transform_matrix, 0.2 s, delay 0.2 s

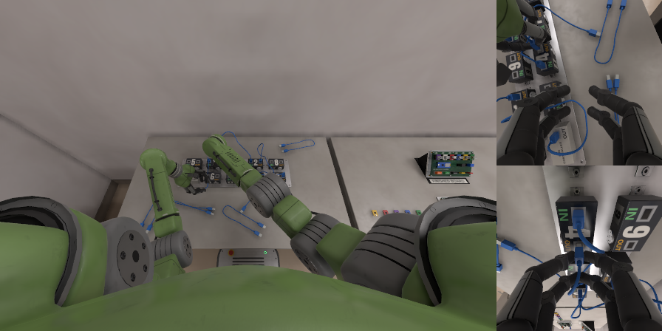R 485 34 82, 0 -39 -92, 100 1 -1, 6, tips 19 -11 146, 18 11 146, -18 5 145, -18 -4 145. L 401 214 126, 1 -44 -90, -95 27 -14, 27, tips 19 21 146, 18 -21 146, -18 -21 146, -18 21 146. Base. Head 0 60. Camera 99 1 840, 49 0 -87, 0 -100 0
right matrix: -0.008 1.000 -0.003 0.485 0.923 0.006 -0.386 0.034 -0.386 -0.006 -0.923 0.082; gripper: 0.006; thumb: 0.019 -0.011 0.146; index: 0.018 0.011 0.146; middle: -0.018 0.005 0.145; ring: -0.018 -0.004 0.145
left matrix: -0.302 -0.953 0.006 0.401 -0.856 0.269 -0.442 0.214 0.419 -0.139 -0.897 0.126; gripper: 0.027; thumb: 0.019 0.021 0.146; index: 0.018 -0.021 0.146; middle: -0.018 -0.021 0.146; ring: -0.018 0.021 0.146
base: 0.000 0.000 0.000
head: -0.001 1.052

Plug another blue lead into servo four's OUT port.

right matrix: -0.008 1.000 -0.005 0.484 0.922 0.005 -0.386 0.033 -0.386 -0.007 -0.922 0.066; gripper: 0.000; thumb: 0.019 0.020 0.127; index: 0.018 -0.030 0.116; middle: -0.018 -0.033 0.116; ring: -0.018 0.034 0.115
left matrix: -0.303 -0.953 0.004 0.401 -0.856 0.270 -0.442 0.214 0.420 -0.137 -0.897 0.126; index: 0.018 -0.022 0.146
head: -0.003 1.053
